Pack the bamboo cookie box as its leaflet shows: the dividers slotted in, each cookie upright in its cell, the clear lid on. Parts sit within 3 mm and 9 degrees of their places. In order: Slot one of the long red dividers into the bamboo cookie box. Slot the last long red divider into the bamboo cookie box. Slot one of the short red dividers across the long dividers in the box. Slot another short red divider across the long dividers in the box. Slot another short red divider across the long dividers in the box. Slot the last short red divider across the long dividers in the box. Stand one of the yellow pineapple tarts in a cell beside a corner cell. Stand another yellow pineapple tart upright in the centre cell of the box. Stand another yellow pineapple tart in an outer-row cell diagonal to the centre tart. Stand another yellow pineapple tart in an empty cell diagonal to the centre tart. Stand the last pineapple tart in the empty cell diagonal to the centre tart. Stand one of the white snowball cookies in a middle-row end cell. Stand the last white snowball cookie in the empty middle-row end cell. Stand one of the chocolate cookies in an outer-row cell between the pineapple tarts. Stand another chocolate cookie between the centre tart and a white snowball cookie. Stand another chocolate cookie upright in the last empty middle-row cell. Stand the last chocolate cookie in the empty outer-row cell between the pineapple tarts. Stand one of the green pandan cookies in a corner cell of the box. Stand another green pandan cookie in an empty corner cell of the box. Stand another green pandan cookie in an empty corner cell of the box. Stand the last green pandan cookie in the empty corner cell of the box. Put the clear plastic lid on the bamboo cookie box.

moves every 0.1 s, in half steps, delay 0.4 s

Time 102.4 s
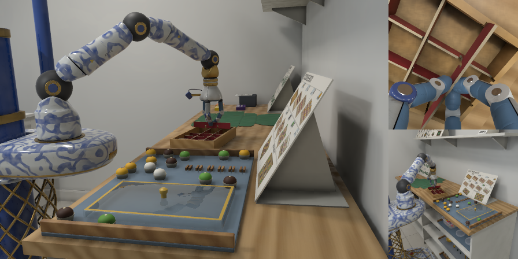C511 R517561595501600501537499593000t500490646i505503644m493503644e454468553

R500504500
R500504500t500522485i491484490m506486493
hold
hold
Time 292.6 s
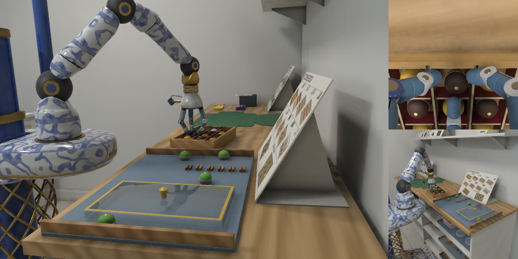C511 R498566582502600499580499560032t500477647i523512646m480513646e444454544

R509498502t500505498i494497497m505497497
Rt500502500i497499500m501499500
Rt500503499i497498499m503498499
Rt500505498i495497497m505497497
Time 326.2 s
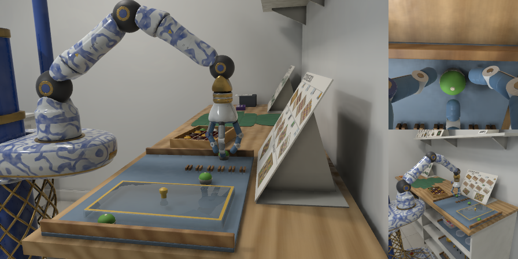C511 R524568507500600498575498434043t500470646i525515646m475515647e454464521

hold
hold
R499498499t500505500i496498500m504497500
hold
R499498499t500505500i496498500m504497500
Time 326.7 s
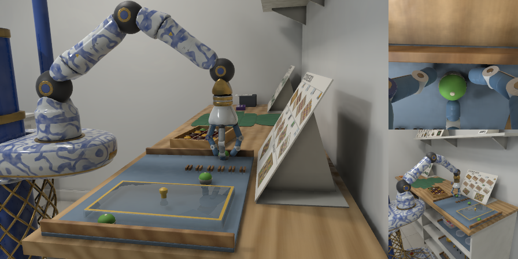C511 R524570507500600498575498434043t500470646i525515646m475515647e454464521

Rt500505500i496498500m505498500
Rt500505500i496498500m505498500
Rt500505500i496497500m505498500
Rt500502499i497498498m504498498
Rt500505497i493495496m508495496
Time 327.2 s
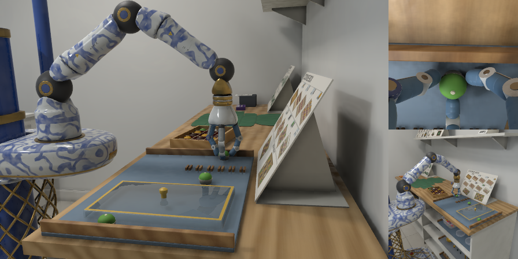C511 R524569506501600498575498434032t500476647i521512646m479512647e454464521

Rt500506497i491495496
hold
Ri492496497
hold
hold
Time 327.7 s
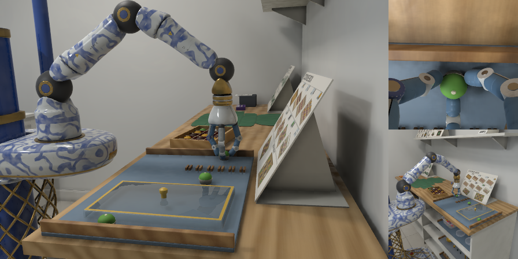C511 R524569506500600498575498434029t500478646i520511646m481511647e454464521

R499492501
R499484501
R499472501
R499462504
R501452514
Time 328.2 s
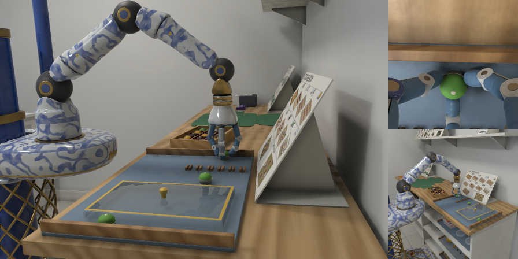C511 R524569506500600498575498434028t500478646i520511646m481511647e454464521

R501448528
R504452547
R506458565
R510474582500498500500
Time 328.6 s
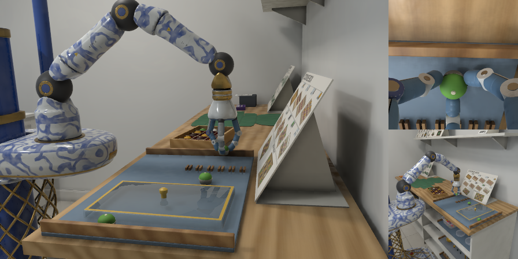C511 R523563507501600498575498434028t500478646i520511646m481511647e451460522

R510488593
R511498599500498500500
R511500599500498500500
R511500599
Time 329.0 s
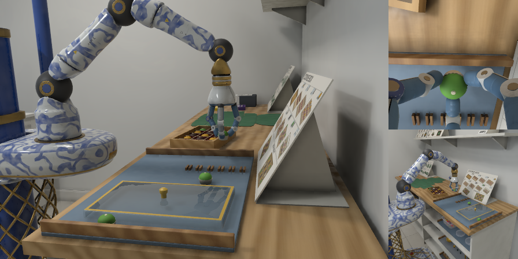C511 R525553518501600498575498434028t500478646i520511646m481511647e449457528

R511500596501498501500
R511500596
R511498599501496499500
R511500601
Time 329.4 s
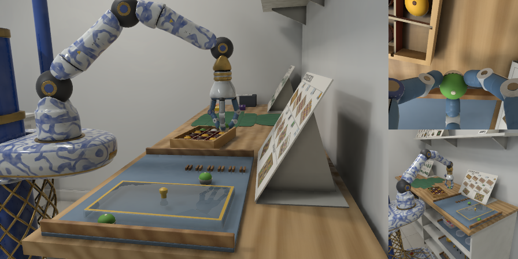C511 R527553539501600497576498435028t500478646i520511646m481511647e450459537

R512500603
R512502600500498500500
R511502599
R509502592500498500500
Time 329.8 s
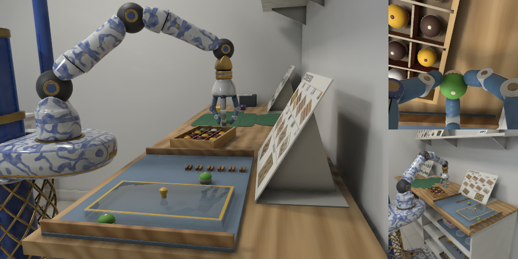C511 R529552559501600498578498437028t500478646i520511646m481511647e453464546

R507504585501498499500
R506518565501498499500
R505534545
R504542525
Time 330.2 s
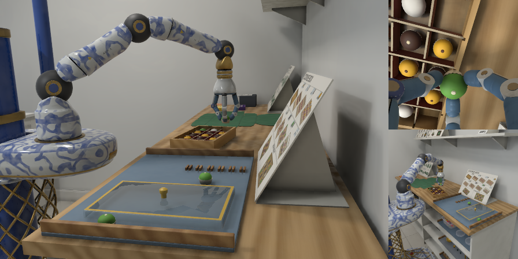C511 R532553580500600497578498438028t500478646i520511646m481511647e456473556

R502538513
R499526504
R499516501
R499508501
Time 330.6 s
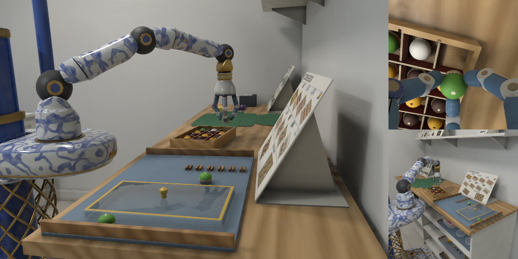C511 R533558593500600498579498438028t500478646i520511646m481511647e458482562

hold
hold
hold
R500500497t500504498i494498497m506497497
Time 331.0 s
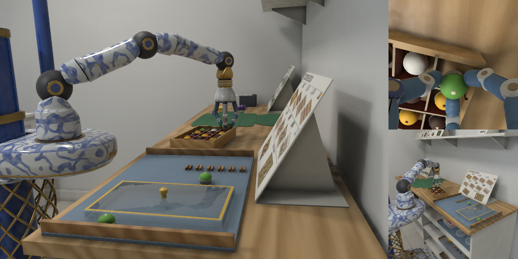C511 R533563594501600498579498438028t500478646i520511646m481511647e459483562

R498502496t500503499i495498498m505497498
R498504496t500502499i496499499m504498498
R498504496i497499499m503498498
R499504499t500502499i498499499m503499499
Rt500501499m502499499
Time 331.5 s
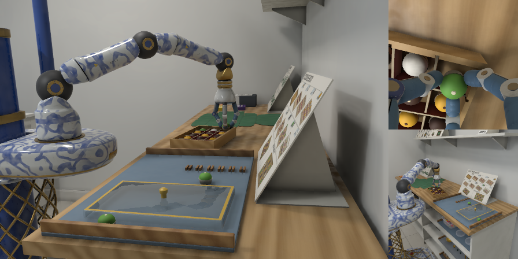C511 R533564594501600498579498438029t500478646i520512646m481511647e458483562

hold
R499500499t500501500
hold
Ri498499500
